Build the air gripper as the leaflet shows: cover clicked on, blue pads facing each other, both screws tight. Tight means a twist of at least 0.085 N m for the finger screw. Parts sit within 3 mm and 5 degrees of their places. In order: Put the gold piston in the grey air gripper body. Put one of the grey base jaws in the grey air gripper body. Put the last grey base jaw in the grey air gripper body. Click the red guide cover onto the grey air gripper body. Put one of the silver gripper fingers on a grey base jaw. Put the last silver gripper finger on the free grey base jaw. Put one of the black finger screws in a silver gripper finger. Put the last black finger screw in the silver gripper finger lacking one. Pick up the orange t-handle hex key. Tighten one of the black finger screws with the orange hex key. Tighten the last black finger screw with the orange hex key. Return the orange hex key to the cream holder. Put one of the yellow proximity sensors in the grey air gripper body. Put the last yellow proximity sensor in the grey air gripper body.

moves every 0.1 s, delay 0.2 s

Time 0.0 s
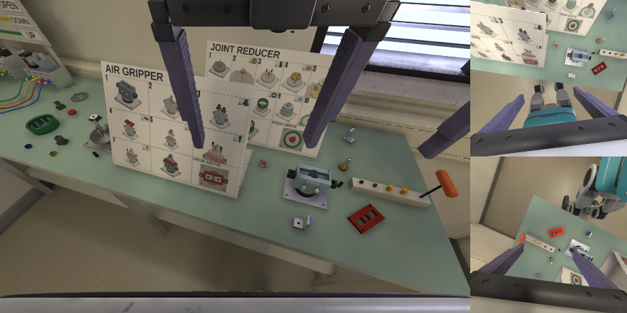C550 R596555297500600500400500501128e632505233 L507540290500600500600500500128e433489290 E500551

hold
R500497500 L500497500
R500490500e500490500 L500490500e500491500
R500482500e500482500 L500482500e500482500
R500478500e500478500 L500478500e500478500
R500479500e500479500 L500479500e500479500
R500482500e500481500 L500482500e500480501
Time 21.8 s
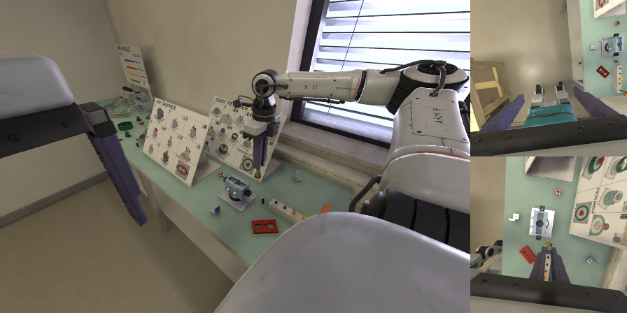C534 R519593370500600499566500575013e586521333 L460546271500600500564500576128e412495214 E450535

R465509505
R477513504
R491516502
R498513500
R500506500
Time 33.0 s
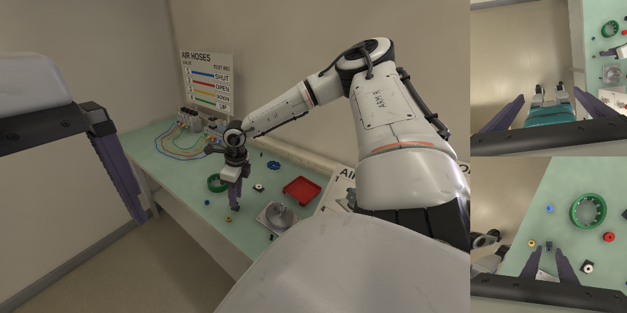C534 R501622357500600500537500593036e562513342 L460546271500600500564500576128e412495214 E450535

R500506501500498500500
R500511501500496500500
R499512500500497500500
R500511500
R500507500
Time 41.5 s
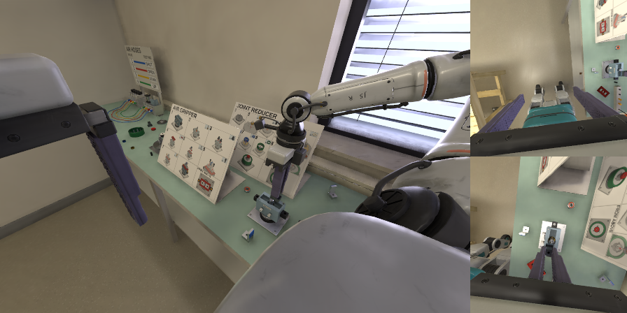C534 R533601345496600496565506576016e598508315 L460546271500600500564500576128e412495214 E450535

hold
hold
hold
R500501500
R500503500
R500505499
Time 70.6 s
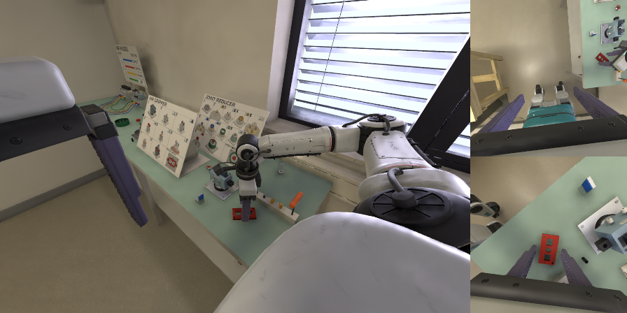C534 R509631351499600500496500600064e581547338 L460546271500600500564500576128e412495214 E450535

R500502500
hold
R500500500500500500474
hold
hold
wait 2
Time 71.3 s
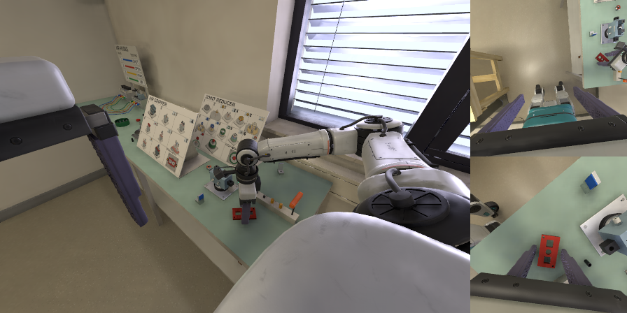C534 R509634352499600500496500600061e581548338 L460546271500600500564500576128e412495214 E450535

hold
R500498500
R500488500500500499490
R500476500
R500467500500500500500
R501465500
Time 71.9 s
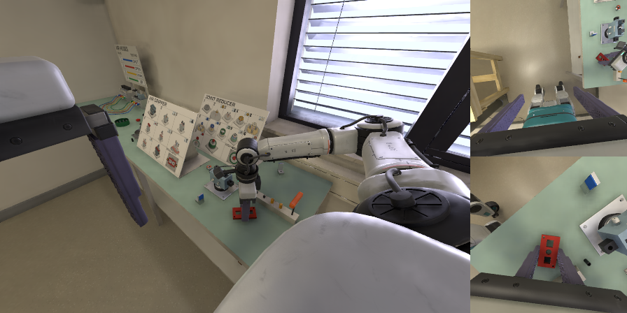C534 R509632351500600500496500600045e581548338 L460546271500600500564500576128e412495214 E450535

R500468500
R500475500
R500487500
R500496500
hold
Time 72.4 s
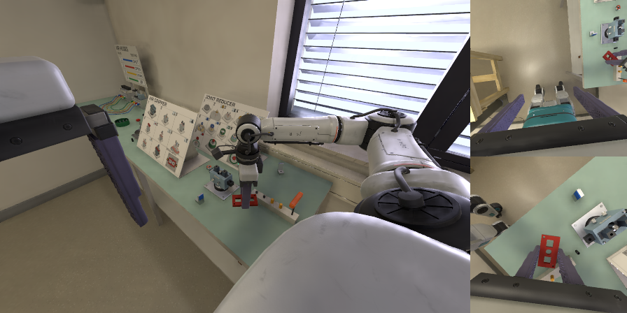C534 R509615351499600500496500600045e583544337 L460546271500600500564500576128e412495214 E450535

hold
R497490504500502500500
R493480510500506500500
R485478522499514501500
R478481534499521501500e474506513
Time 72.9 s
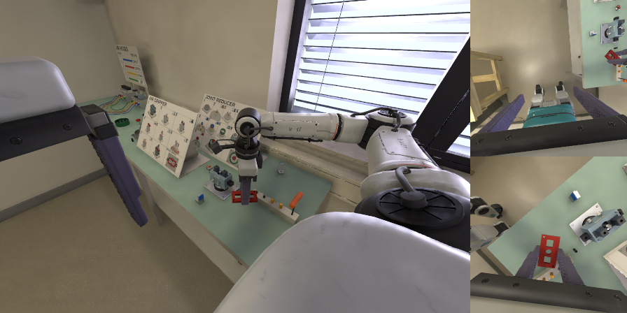C534 R508611353499600500499500600045e582544338 L460546271500600500564500576128e412495214 E450535

R474481540499525501500e466505515
R473481541499526501500e463504514
R473485541499526501500
R473492541500525500500
R477503534500521500500
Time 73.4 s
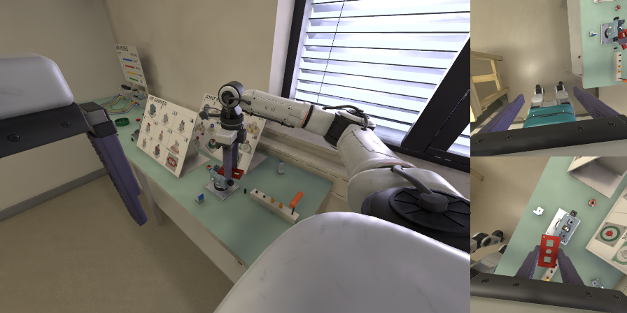C534 R495600372497600497540504591045e567546344 L460546271500600500564500576128e412495214 E450535

R483513525500516501500
R491518515501509501500
R497519506
R500512501
R501504500
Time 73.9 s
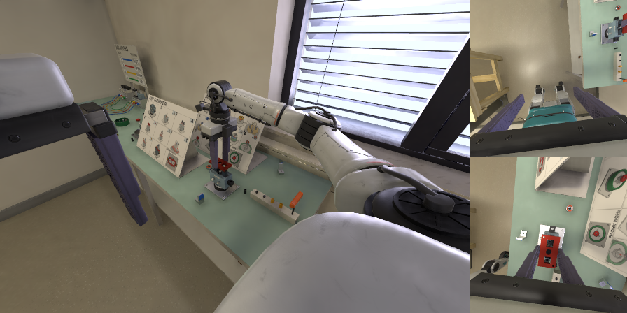C534 R486604386496600496565506575045e551549347 L460546271500600500565500576128e412495214 E450535

hold
hold
R501502500500501500500
R501504500
R501504500
R500504500
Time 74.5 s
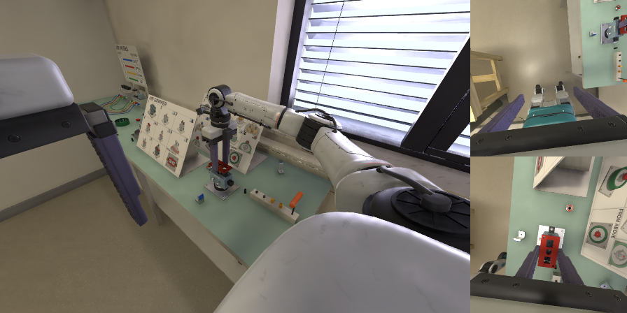C534 R486606386496600497566505575045e552550347 L460546271500600500564500576128e412495214 E450535

R499503499
R498501498
R498501497
R498501498
R499501499500500499500
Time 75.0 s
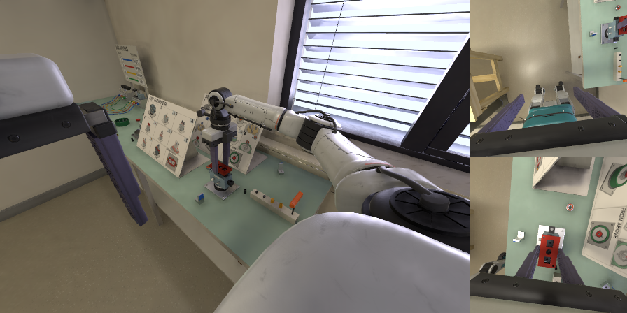C534 R486608386496600497566505575045e552550347 L460546271500600500564500576128e412495214 E450535

R499501500501500498500
R500502500502500498500
R501502501503500498500
hold
hold
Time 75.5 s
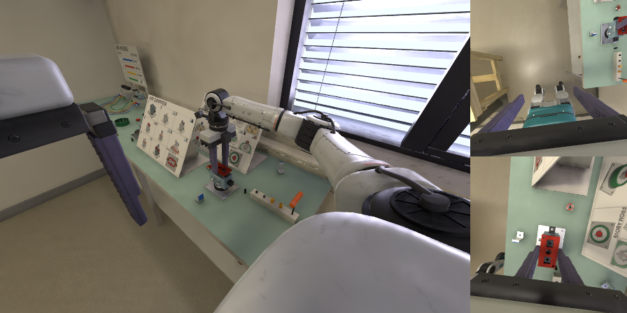C534 R486609385498600499566502575045e551550347 L460546271500600500564500576128e412495214 E450535

R500500500
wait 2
R500502500
R500504500
R500506500
R500506500
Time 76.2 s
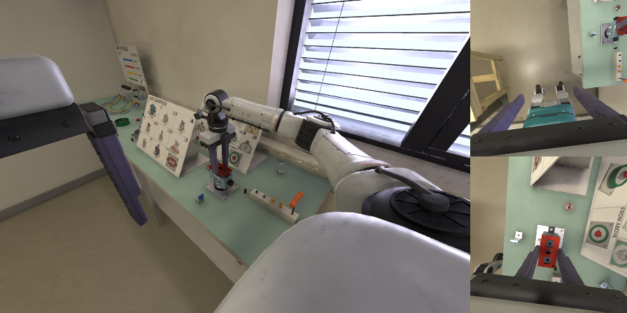C534 R486610386499600500566500575045e551551347 L460546271500600500564500576128e412495214 E450535

R500506500
R500506500
R500506500
R500506500
R500506500
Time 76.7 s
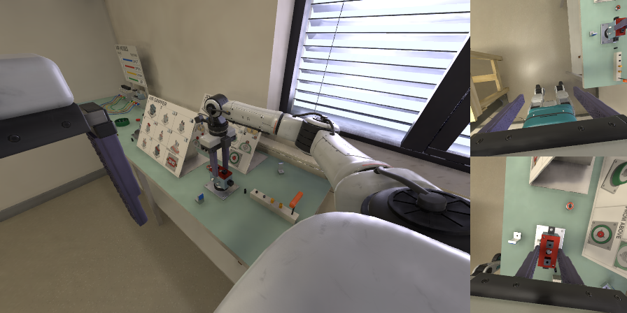C534 R486613386499600501566500575045e551552347 L460546271500600500564500576128e412495214 E450535

hold
hold
R500502500
R500498500
R500497500
hold
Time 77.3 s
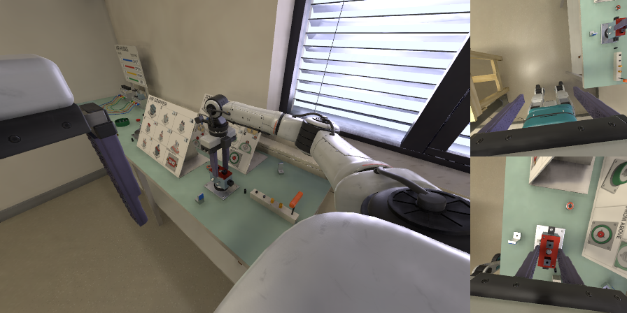C534 R486613386499600501566500575045e551552347 L460546271500600500564500576128e412495214 E450535

hold
R500498500
R499500500500500500514
R500500500500500500513
hold
R500500500
hold
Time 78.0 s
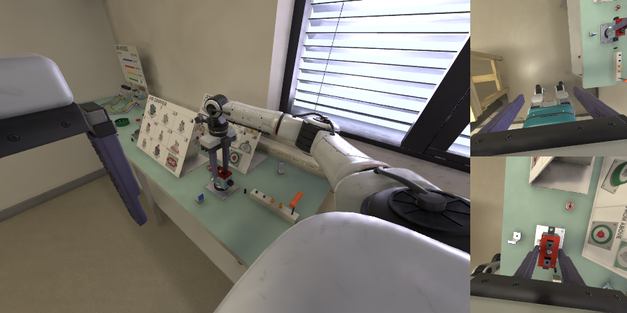C534 R486613386499600501566500575059e551552347 L460546271500600500564500576128e412495214 E450535

hold
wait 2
R500490500
R498479498
R490478488
R480483477
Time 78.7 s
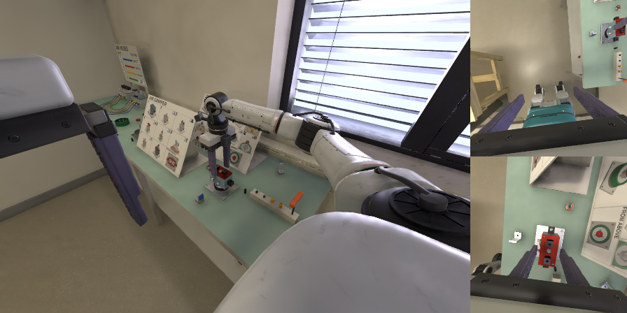C534 R486610386499600501566500575058e551551347 L460546271500600500564500576128e412495214 E450535

R472492470
R469502467500499499484
R471512470
R474519476499500500500
R483522486
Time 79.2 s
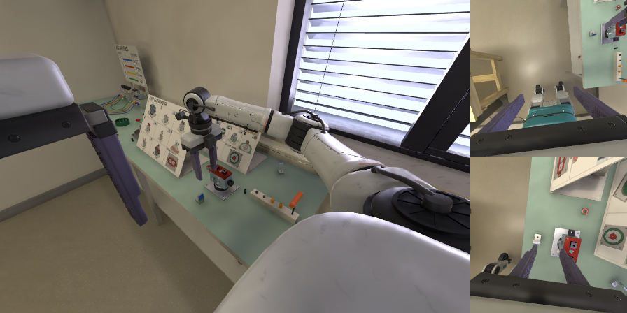C534 R473605372500600501566499575058e544551348 L460546271500600500564500576128e412495214 E450535

R491523495
R497521499
R499518500
R500510500
hold
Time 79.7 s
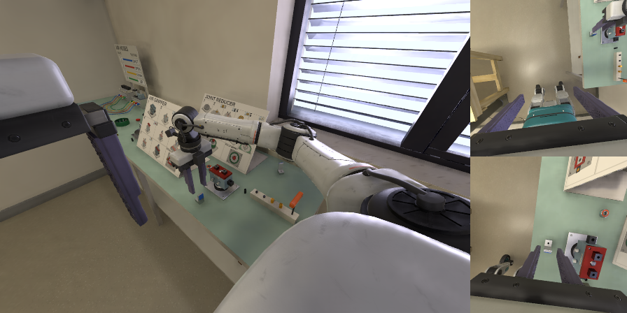C534 R466617366500600500566500575042e539556347 L460546271500600500565500576128e412495214 E450535

R500500500
hold
R500501500
R500507499
R501513499
R501516499
R500517500
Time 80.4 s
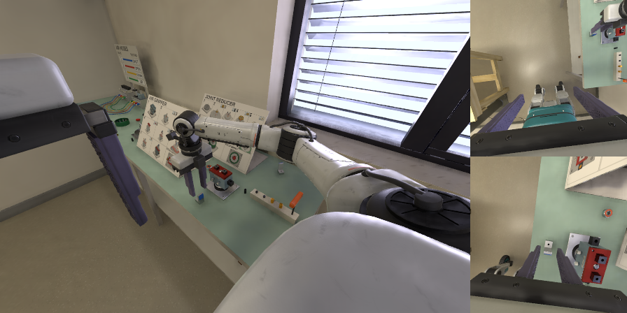C534 R466620366500600500566500575042e539557346 L460546271500600500564500576128e412495214 E450535

R499518500
R500517500
R500516500
R500514500
R500508500
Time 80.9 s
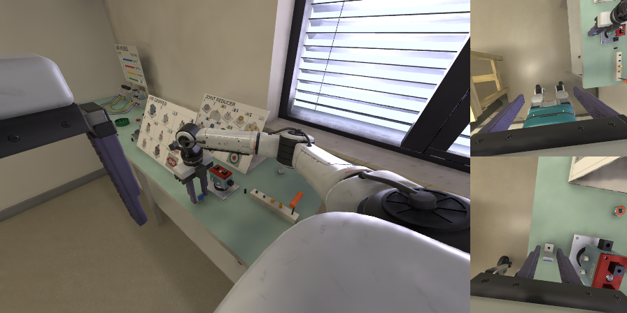C534 R467629366500600500566500575042e539561345 L460546271500600500564500576128e412495214 E450535

hold
hold
R500500500500501500473
hold
hold
hold
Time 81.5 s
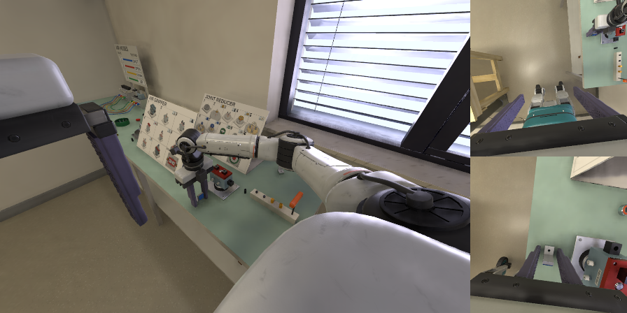C534 R466633366500600500566500575042e539562345 L460546271500600500564500576128e412495214 E450535

hold
hold
R500498500
R500492500
R500483500
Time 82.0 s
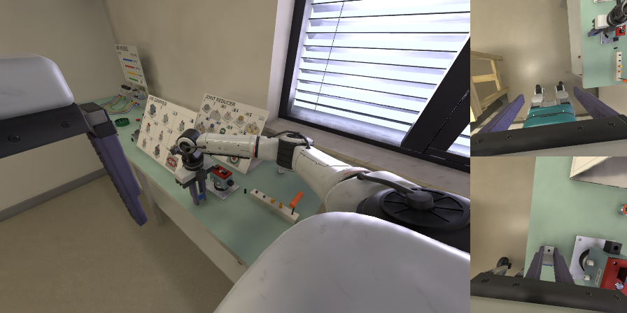C534 R466633366500600500566500575023e539562345 L460546271500600500564500576128e412495214 E450535

R500476500500500500490
R501473500
R500472500
R500473500
R500477500
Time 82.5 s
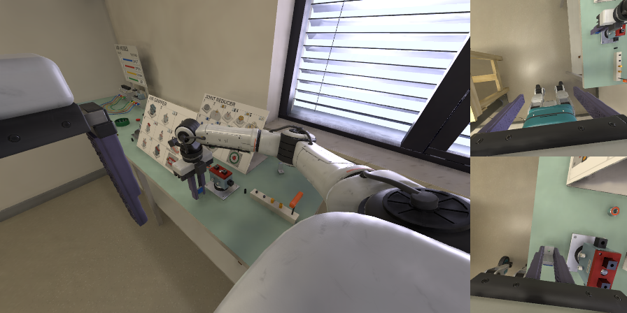C534 R467623366500600500566500575023e539559346 L460546271500600500564500576128e412495214 E450535

R500483500
R500491500
hold
hold
R502492504
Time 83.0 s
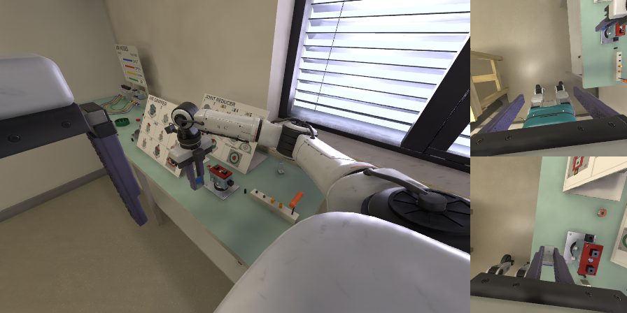C534 R467613366500600500566500575023e539555347 L460546271500600500564500576128e412495214 E450535

R505484509499500500500
R512481520497500500500
R518482530496500500500
R523485535496500500500
R525489536497499499500
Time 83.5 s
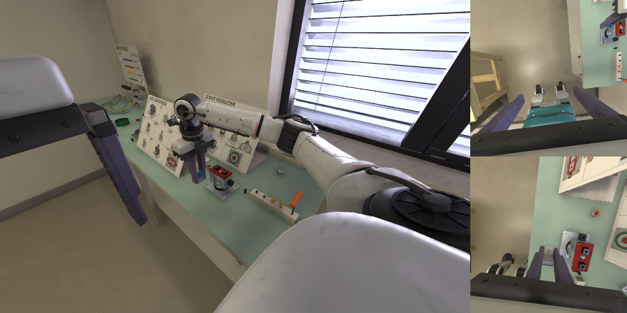C534 R469607371500600498566502575023e539552347 L460546271500600500564500576128e412495214 E450535

R524493531497499499500
R519498525498500500500
R511507515499500500500
R504513506
R500510501
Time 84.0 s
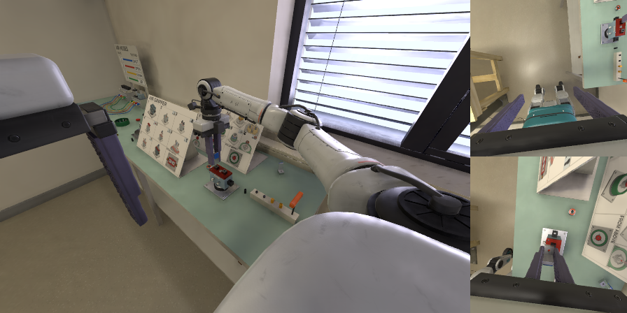C534 R482602388500600490566507575023e539547348 L460546271500600500564500576128e412495214 E450535

R500503500
hold
hold
R500503500
R500505500
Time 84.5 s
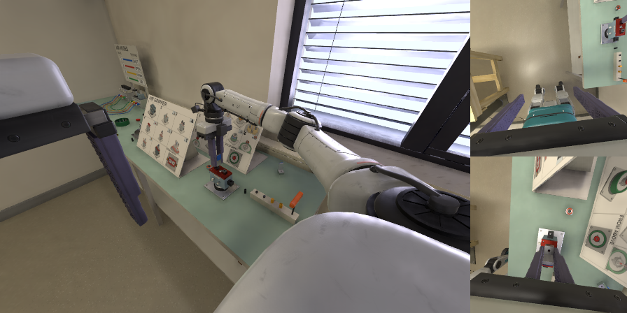C534 R483605390500600491566507575023e540549348 L460546271500600500564500576128e412495214 E450535

R500505500
R500504500
R501503499
R502501498
R502501496
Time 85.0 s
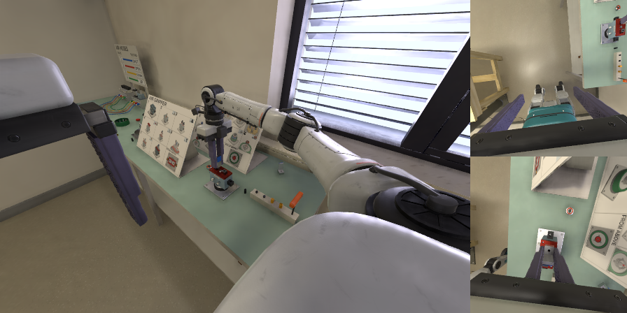C534 R483608390500600490566507575023e540549348 L460546271500600500564500576128e412495214 E450535

R502501496
R500502497
R499502498499500499500
R498502497
R498502498500500499500
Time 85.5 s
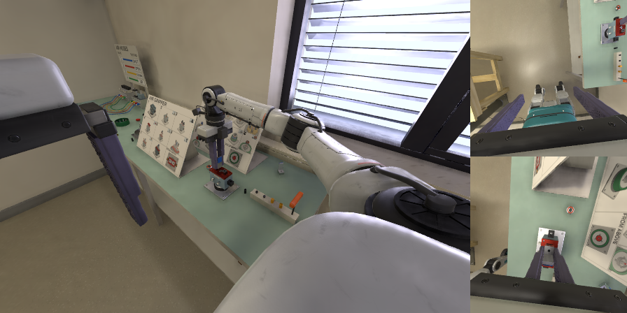C534 R483608388499600491566507575023e542550348 L460546271500600500564500576128e412495214 E450535

R499503499504500500500
R499503500508500501500
R499502500
R499500500501500501500
hold
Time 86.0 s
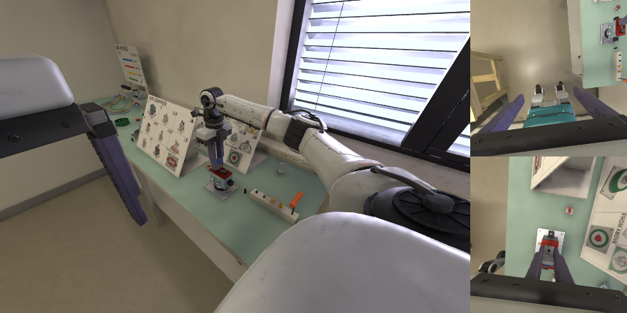C534 R483609388500600498566502575023e544550348 L460546271500600500564500576128e412495214 E450535

hold
R500501501501500500500
R500502502
R500502501501500500500
hold
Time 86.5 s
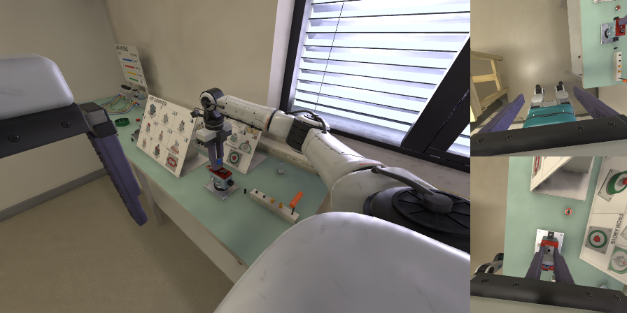C534 R483609389500600499566501575023e545551348 L460546271500600500564500576128e412495214 E450535

hold
R500501501
R500501501500500500515
R500500501500500500513
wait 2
R500500500
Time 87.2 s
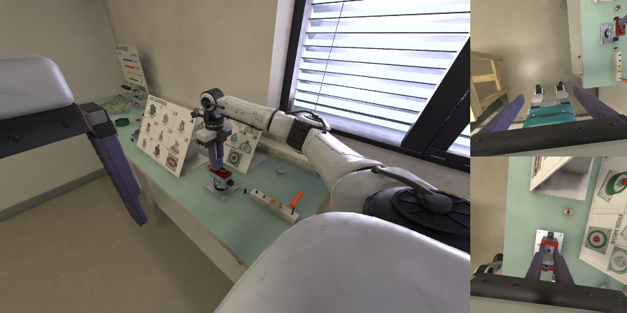C534 R483609389500600500566500575023e545551348 L460546271500600500564500576128e412495214 E450535

hold
hold
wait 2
R500488500
R501474500500500500506
R502463500
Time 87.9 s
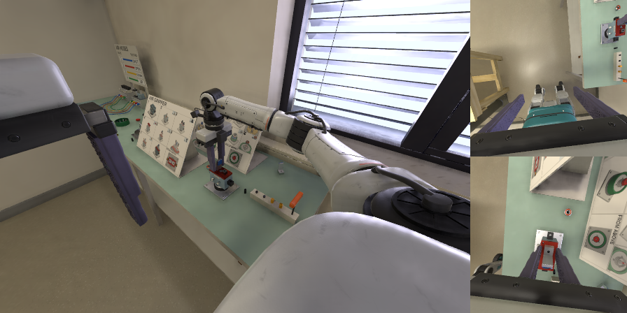C534 R483609389500600500566500575036e545551348 L460546271500600500564500576128e412495214 E450535

R508460502501502500500
R525474507503506500500
R543492513504510501500
R551501516505512502500
R551502515505512502500
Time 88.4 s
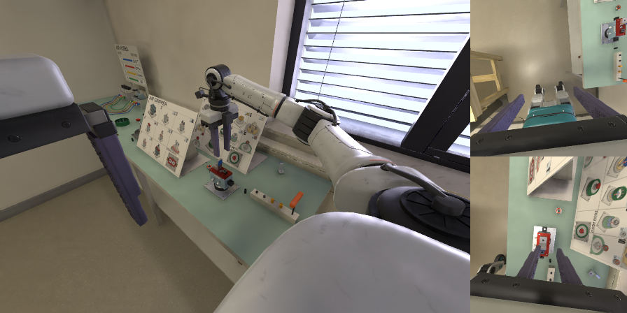C534 R491592391499600504570498571042e549545348 L460546271500600500564500576128e412495215 E450535

R549506514505512502500
R549511514505512503500
R548516515504512503500
R547519514504512503500
R546521514505511503500
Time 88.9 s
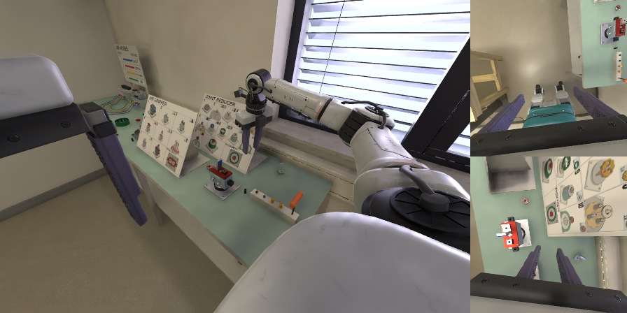C534 R519596399496599514585496552042e574544342 L460546271500600500564500576128e412495214 E450535

R546520514505511504500
R546520514505512504500
R544520513504511504500
R533520509503508503500
R521519506503505502500
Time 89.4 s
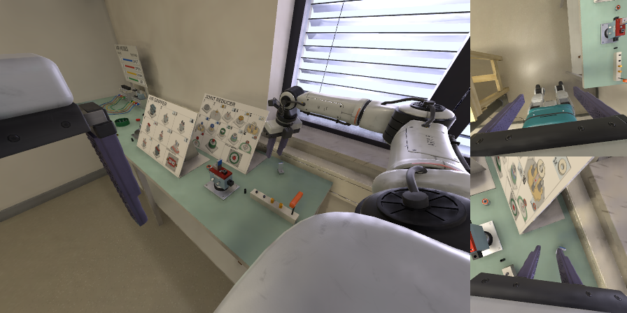C534 R544608407494597524595498531042e591538331 L460546271500600500564500576128e412495214 E450535

R510520503
R504519501500501500500
R500512500
hold
hold
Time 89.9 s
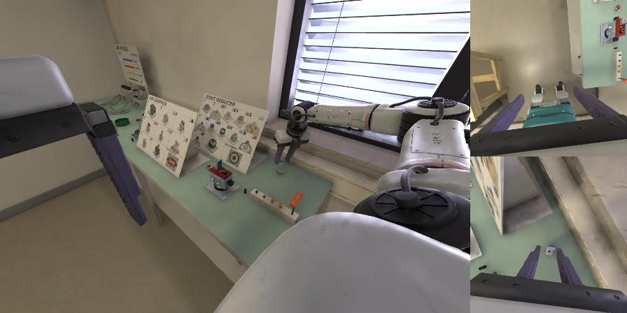C534 R553618409493596527597500525042e595536328 L460546271500600500564500576128e412495214 E450535

hold
R503506501500504500500
R506512501500508500500
R504516501500506499500
R501516501
